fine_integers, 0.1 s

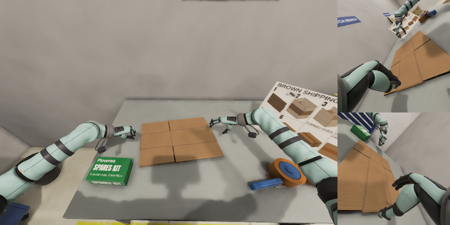R 564 -269 87, 12 24 -96, 44 86 27, 63, tips 13 1 104, 18 77 105, 3 77 105. L 517 190 73, 17 -26 -95, -52 80 -31, 0, tips 11 -41 102, 17 -38 104, 4 -40 105. Base. Head 0 33. Camera 156 0 563, 75 0 -66, 0 -100 0
56433,-26877,8674,7166,29683,4071,6278,1259,146,10447,1764,7693,10482,338,7673,10518,51726,19001,7267,-8552,28938,-4578,0,1115,-4063,10237,1748,-3753,10377,414,-4019,10456,0,0,0,5,5744

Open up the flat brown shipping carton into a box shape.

57600,-26700,8331,7040,29731,4079,6301,1311,141,10449,1761,7646,10480,338,7773,10518,52047,19060,6838,-6936,29537,-4668,0,1676,-6558,8699,1555,-2130,9440,413,-3041,9876,11,24,1,25,5742
